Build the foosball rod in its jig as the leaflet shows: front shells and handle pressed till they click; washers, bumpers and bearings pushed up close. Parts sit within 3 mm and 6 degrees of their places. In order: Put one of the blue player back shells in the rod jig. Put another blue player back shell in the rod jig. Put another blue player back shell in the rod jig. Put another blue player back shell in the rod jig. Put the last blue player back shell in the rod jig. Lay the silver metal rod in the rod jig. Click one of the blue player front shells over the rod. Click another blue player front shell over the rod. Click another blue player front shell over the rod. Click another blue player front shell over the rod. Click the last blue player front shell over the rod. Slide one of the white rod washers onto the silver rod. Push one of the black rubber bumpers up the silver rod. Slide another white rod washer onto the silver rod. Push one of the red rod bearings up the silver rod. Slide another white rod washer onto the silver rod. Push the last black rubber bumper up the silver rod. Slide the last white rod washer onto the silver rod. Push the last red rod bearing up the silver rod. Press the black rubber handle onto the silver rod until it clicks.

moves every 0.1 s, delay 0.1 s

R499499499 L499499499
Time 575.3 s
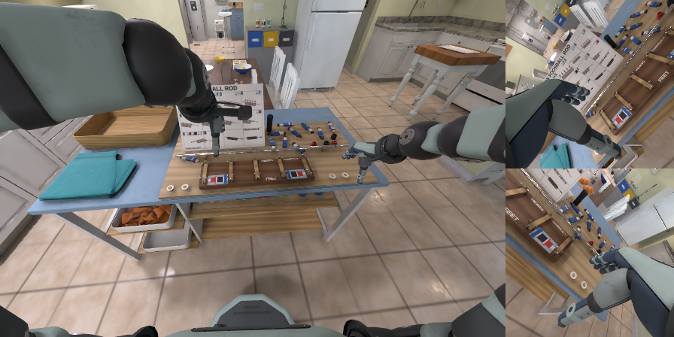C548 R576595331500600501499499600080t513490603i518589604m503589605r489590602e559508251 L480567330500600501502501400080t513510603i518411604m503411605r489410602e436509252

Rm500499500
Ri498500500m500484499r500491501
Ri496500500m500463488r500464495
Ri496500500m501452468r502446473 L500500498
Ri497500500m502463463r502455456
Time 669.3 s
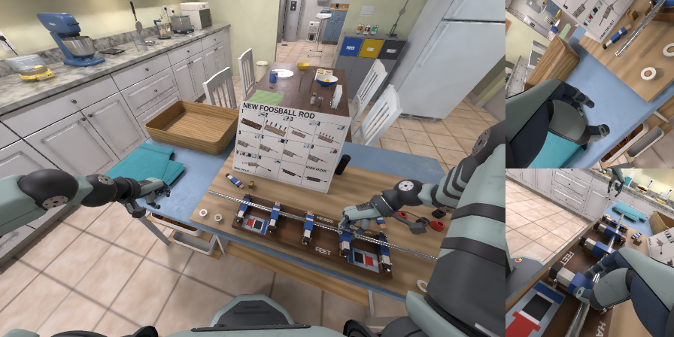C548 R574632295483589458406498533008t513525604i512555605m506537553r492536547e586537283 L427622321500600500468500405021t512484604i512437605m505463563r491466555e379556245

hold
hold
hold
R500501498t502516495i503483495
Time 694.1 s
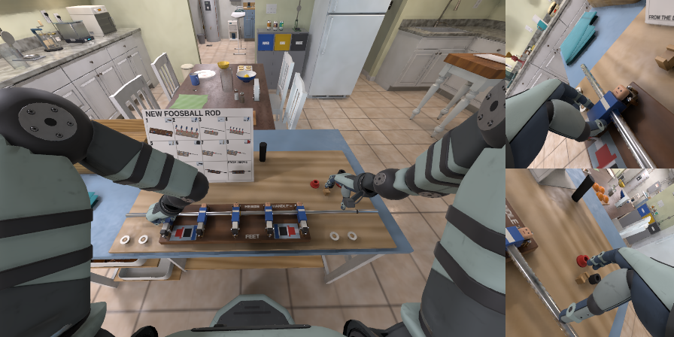C548 R571622326500600500490500599072t513496604i519580606m505582605r492534555e554517272 L431633310495600503600504504012t513477604i512444606m505462553r491464547e440532286

R498499500500538499500t500511500i500490500m500489500 L499499499t500500499i500500499
R498501495500539500500t500511500i500490500m500489500e457504494 L499496499t500501500i500498500
R498503490501540500500t500507500i500495500m500489500e475501491 L499492499500502500500t500506500i500494500m500500501r500501501
R500504485501540499500t500506500i500496500m500495500e488499493 L500488500500507500500t500507500i500493500m500501505r500501504
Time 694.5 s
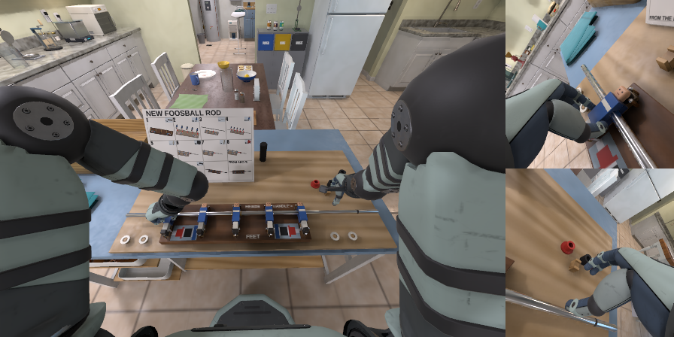C548 R571622325500600499544501590047t513508604i519568606m505569605r492534555e538518269 L431632310496600503600504503016t513480604i512442605m505462553r491464547e441530284

R501506479500540499500t500505500i500496500m500495500e495501499 L500486502500513499500t500506500i500496500m500502506r500502505
R500508475500540499500m500498500e503502505 L499487505500522499500t500502500m500501506r500502506
R499511471500540499500t500506499m500496499e510504511 L497490507500531499500m500500505r500501504
R500514466501539499500t500500501m500499500e510507514 L497493508499537499500t500499500r500500503
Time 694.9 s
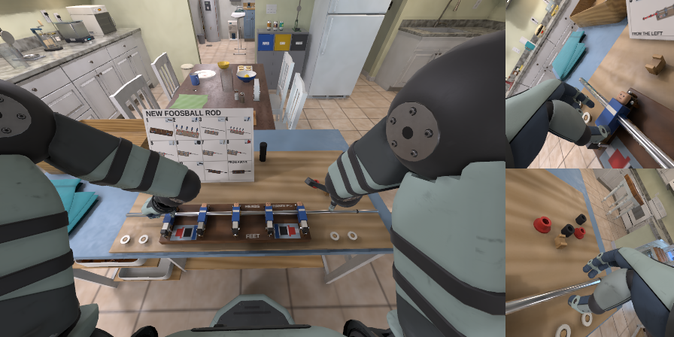C548 R570625317500600499583500556039t513513604i519565606m505565605r492534555e537518269 L431627312497600504598503479022t513485604i512437605m505464559r491466553e438526280

R501516463501537499500t500501500e511510518 L497495508499541499500r500500502
R500517467500530500500e507511518 L497496508499541499500m500500501
R500517473500523500500e501512517 L498495509499542499500m500500501
R500514482500514500500 L498496509499541500500
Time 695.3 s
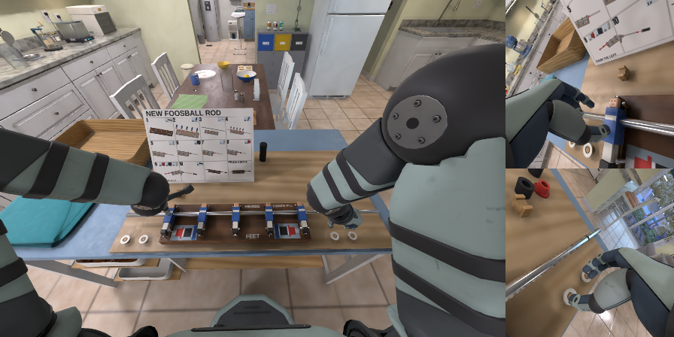C548 R570634302500600500600500508037t513514604i519564606m505564605r492534555e541522277 L429625317501600502564501423021t513485604i513437605m505464562r491466555e418524269

R500510491500507500500 L497496508499540500500
R500505496 L497495508499541500500
L498494509499542500500e443539461
L498495508500539500500e459538470
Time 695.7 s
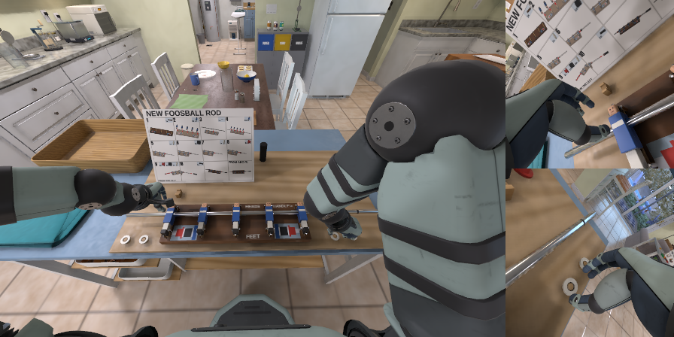C548 R570636300500600500600500501037t513514604i519564606m505564605r492534555e541524279 L428623320501600501517500401021t513485604i513437605m505464562r491466555e398531257

L499496507500535501500e474529480
L500497505500527501500
L500497503500517501500
L500498501500509501500
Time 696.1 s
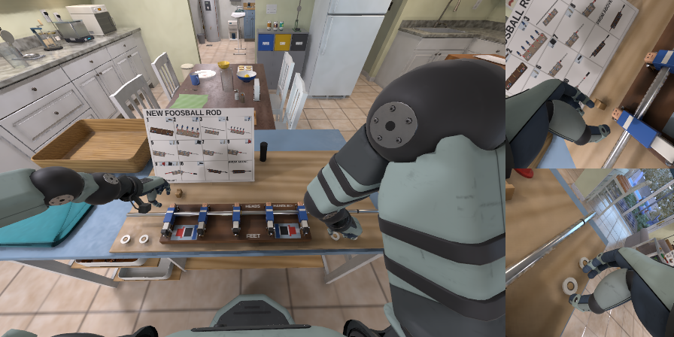C548 R570636300500600500600500501037t513514604i519564606m505564605r492534555e541524279 L427622323501600500472500404021t513485604i513437605m505464562r491466555e385544247

R501500499
hold
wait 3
L502499498
L503499498
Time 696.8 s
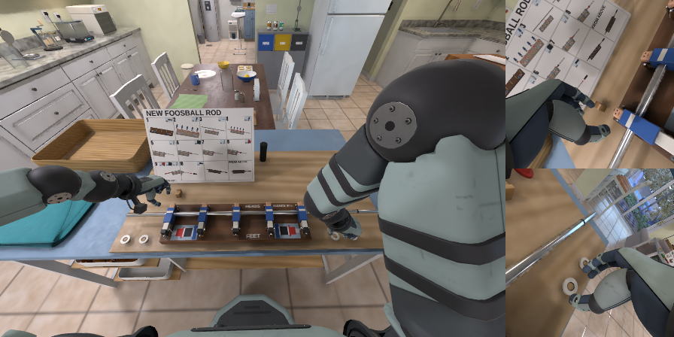C548 R570636300500600500600500501037t513514604i519564606m505564605r492534555e541524279 L427622324500600500467500405021t513485604i513437605m505464562r491466555e385545247

hold
hold
hold
R501503500
R501507500
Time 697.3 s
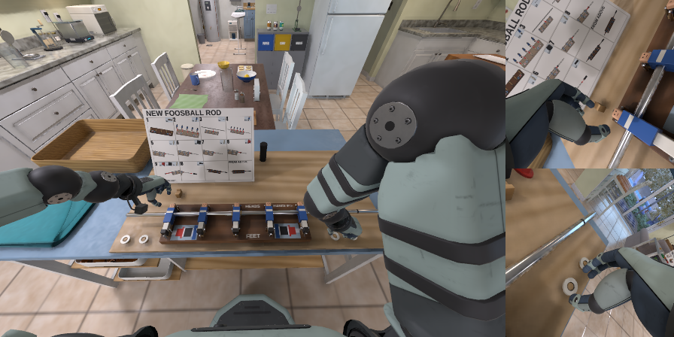C548 R570636300500600500600500501037t513514604i519564606m505564605r492534555e541524279 L428622323500600500467500405021t513485604i513437605m505464562r491466555e385544247

R501513500
R500516500
R500513500
R501508499t500501500i500498500m500498500
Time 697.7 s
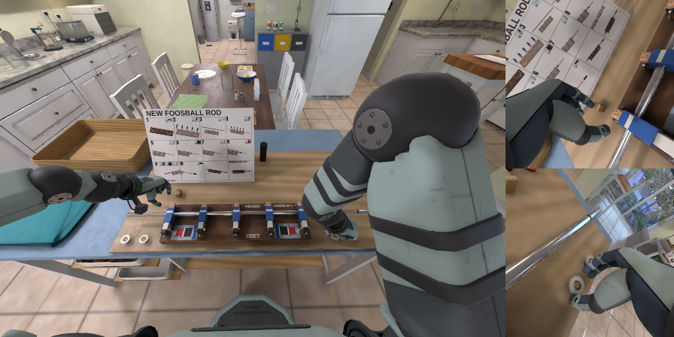C548 R570641300500600500600500501037t513514604i519564606m505564605r492534555e540528283 L428622323500600500467500405021t513485604i513437605m505464562r491466555e385544247

R501505499t500505500i500494500m500495500
Rt500508500i500491500m500492500
Rt500511500i500489500m500490500
R501500499t500509500i500494500m500495500
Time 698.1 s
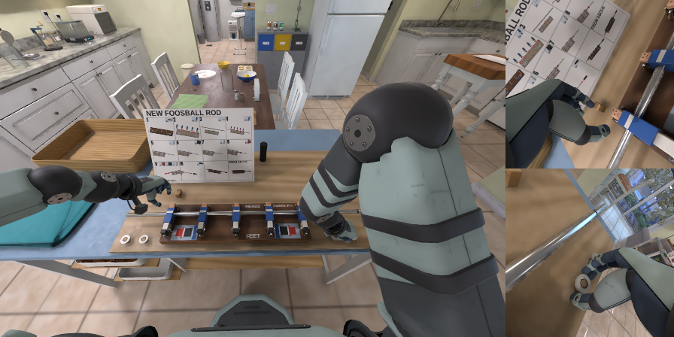C548 R570644300500600500600500501026t513520604i519558606m505559605r492534555e540530285 L428622323500600500467500405021t513485604i513437605m505464562r491466555e385544247

Rt500499500i500499500m500499500
Rt500504499i500498499m500498499
Rt501509497i500495498m500496498r500500498
Rt501512497i499494498m500495498
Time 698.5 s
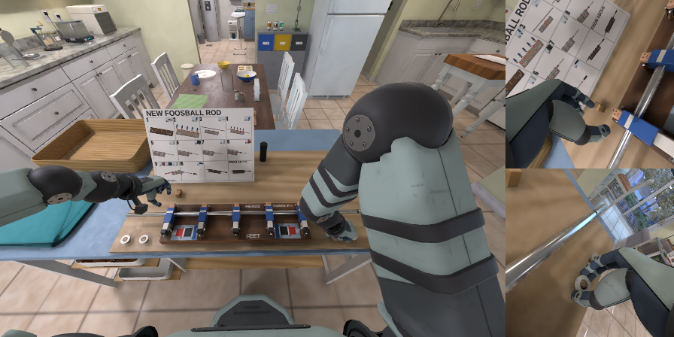C548 R570644300500600500600500501023t513520605i520556606m505557606r492534555e540530285 L428622323500600500467500405021t513485604i513437605m505464562r491466555e385544247

Rr500500497
Rt501512497i499493498m499493498
Rr500500498
R501496499r500500498
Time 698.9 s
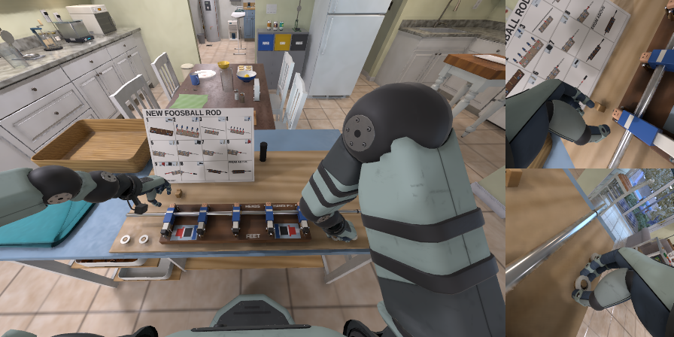C548 R570644300500600500600500501021t513522604i520555605m505556605r492534552e540530285 L428622323500600500467500405021t513485604i513437605m505464562r491466555e385544247

R502492498r500500498
R506488497501499504500
R513486496502498509500i499494499r500500498
R524488494504496517500
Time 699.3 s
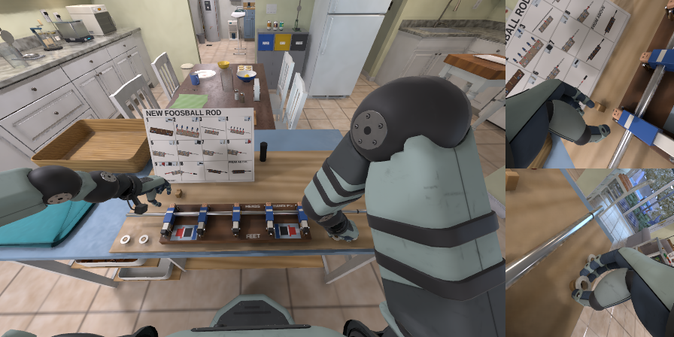C548 R572640300496600501600504502020t513522604i520554605m505556605r492534550e546525281 L428622323500600500467500405021t513485604i513437605m505464562r491466555e385544247

R533491493505494525500
R538495494506494530500r500501498e599486455
R541498497507493532500e597501444
R542500503508492534500e581515448 L500499499
